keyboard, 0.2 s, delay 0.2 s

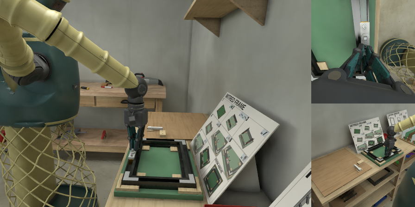R -70 363 745, 0 100 0, -93 0 38, 8. Camera 1294, 1 25 97, 100 -3 0

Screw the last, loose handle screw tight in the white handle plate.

> d1 s1 e4 z15
